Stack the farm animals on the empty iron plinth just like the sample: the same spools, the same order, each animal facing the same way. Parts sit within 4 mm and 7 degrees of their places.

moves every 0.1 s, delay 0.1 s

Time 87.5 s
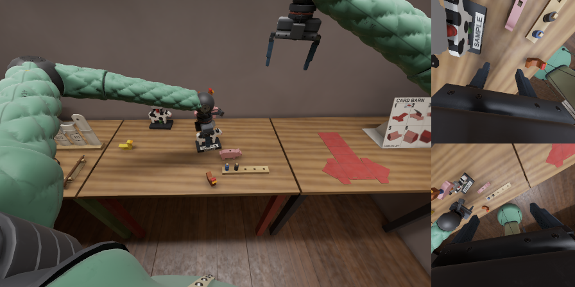C545 R566555388497600501596503471110e649548314 L496647396500600501530501405056e376550361

L553528508500513500500e559519528
L547525513501508499500e555515523
L542522512501504499500e549518518
L529516510e537516512
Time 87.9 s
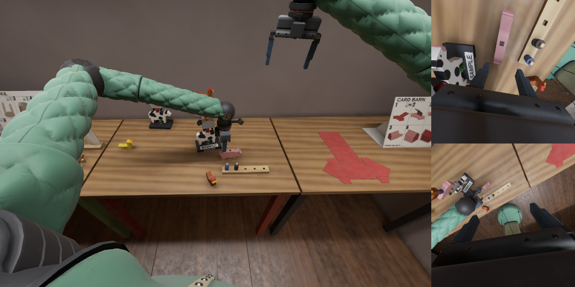C545 R565554388497600501596503471110e649547313 L517659400500600501513501401056e398555372

L518511506
L509507504
L505504502
L503502500
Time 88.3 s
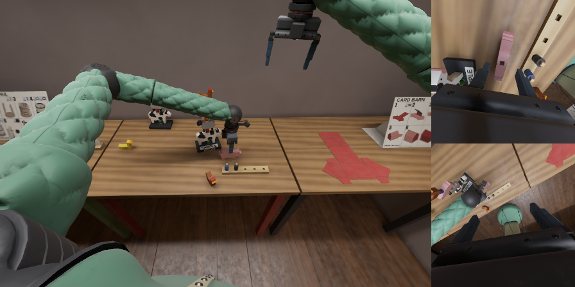C545 R565554388497600501596503471110e648548314 L524665402500600501513501401056e408560375

hold
L501499499
hold
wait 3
L499499499
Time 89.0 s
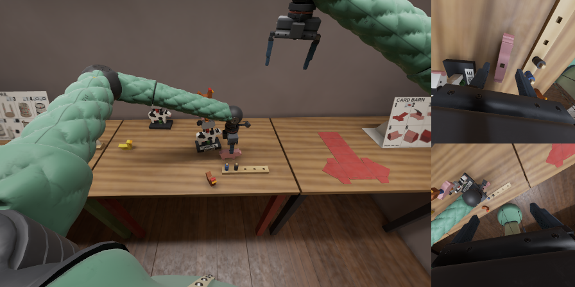C545 R565554388497600501596503471110e649548314 L525665403500600502513502401056e409561375

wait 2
L500498499
hold
L500499499
L501503499
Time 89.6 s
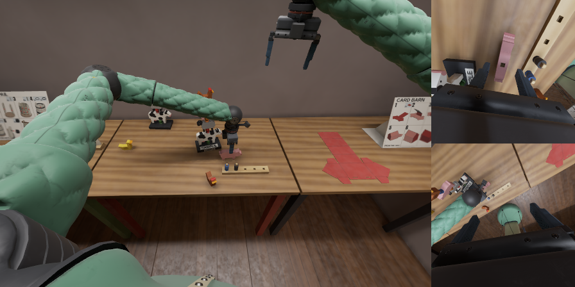C545 R565554388497600501596503471110e649548314 L525665403500600502513502401056e409561375

L501509499
L501515499
L501519500500501500500
L501519500
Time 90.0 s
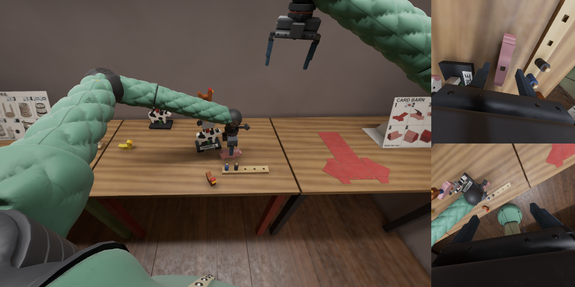C545 R565554388497600501596503471110e649548314 L525671403500600501512501401056e410563375

L501517500e512512502
L501512500
L501508499
L501505498
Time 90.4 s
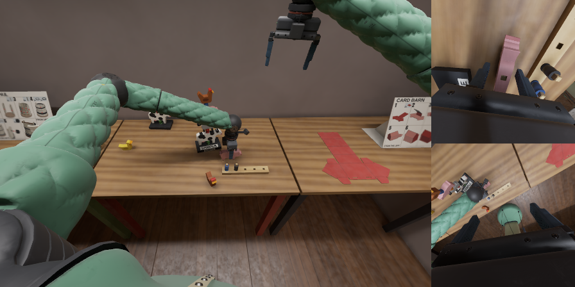C545 R565555388497600501596503471110e649548313 L525678403500600501512501401056e412567376

L501503498
L500501499
hold
hold
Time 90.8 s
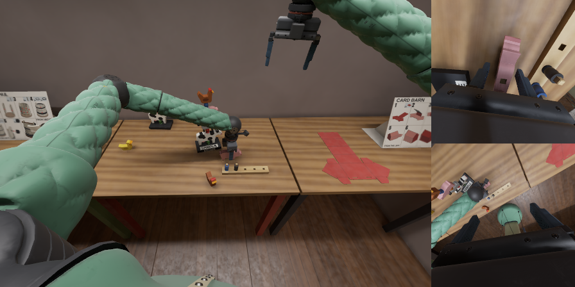C545 R565555388497600501596503471110e649548314 L525680403500600501512501401056e412569376

hold
L501498499500500500460
L501498499500500500460
L500498498500500500460
L500498498500500500465
L500499499
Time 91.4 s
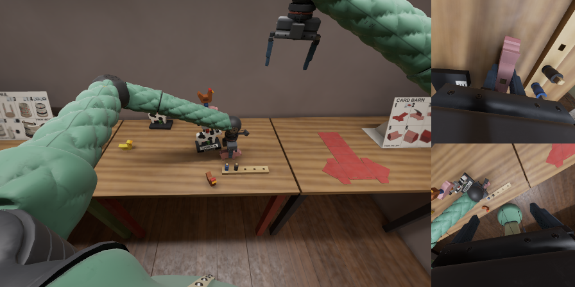C545 R565555388497600501596503471110e649548314 L525680403501600501512501401024e412569376

hold
L500495499
L500490499
L500482498
L501475497
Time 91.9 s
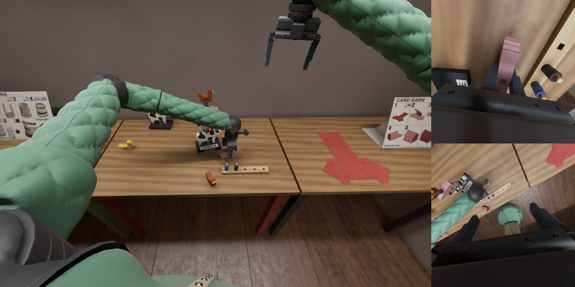C545 R565555388497600501596503471110e649548313 L525678403501600501512501401024e412568376

L501474498e504490502
L501478499
L501487498500500501500
hold
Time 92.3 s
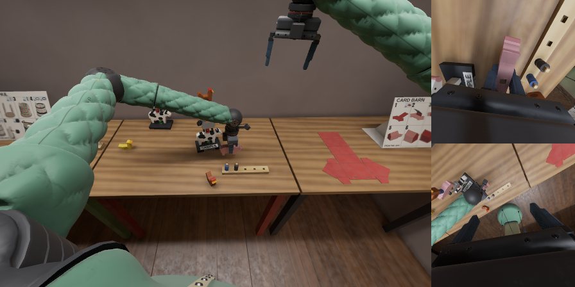C545 R565554388497600501596503471110e649548314 L525669403501600501512501401024e410562376

hold
hold
hold
L493496497
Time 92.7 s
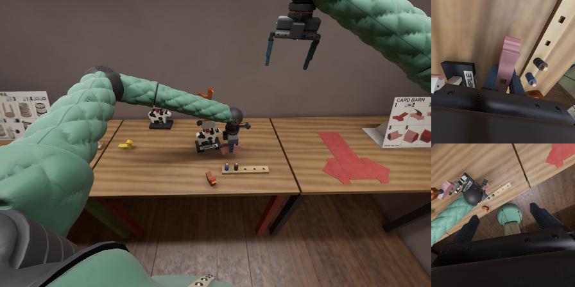C545 R565554388497600501596503471110e648548313 L526668403500600501512501401024e410562376

L484493495500498500500
L472489492500495500500
L463487489500491500500
L454485487500482500500e460495485
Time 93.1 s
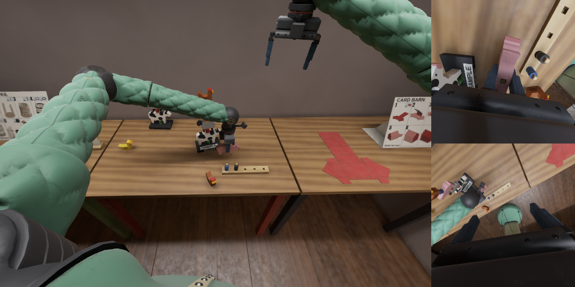C545 R565554388497600501596503471110e648548313 L519665401500600501515501401024e403560373

L447483485500473500500e455491481
L445481485500468500500
L446481486499465500500
L447481491499463501500
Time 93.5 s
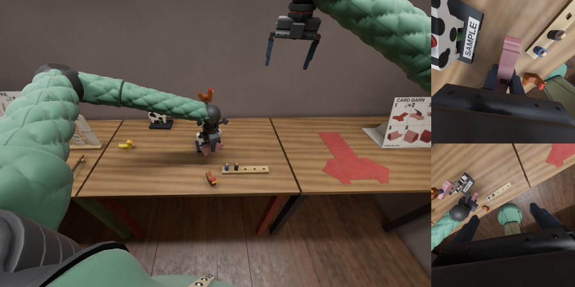C545 R565554388497600501596503471110e649548314 L497659396500600502549502413024e382556364

L449480499500464501500e461495474
L450480510500463501500e466494475
L452479519500463500500e472495477
L455477527500463500500e478496481
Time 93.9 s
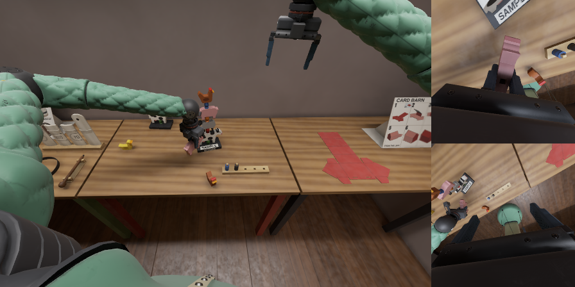C545 R566554388497600501596503471110e649548314 L474651397499600501588501452024e362554351

L458477532500464500500e486496487
L461478537500464501500
L463478541500463501500
L465480540500464501500
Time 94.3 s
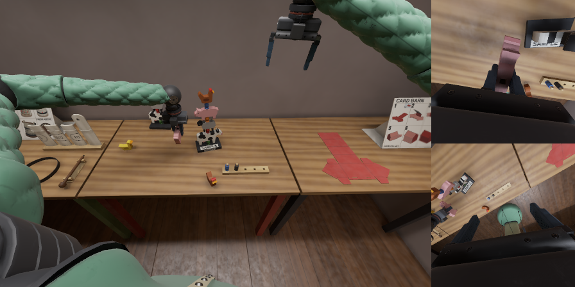C544 R566555388497600501596503471110e650548314 L454642411499600500600501506024e352552342

L465478542501463500500e502497502
L466479542501464500500e506494505
L466479543501463501500e510496510
L468479543500463501500e512497511
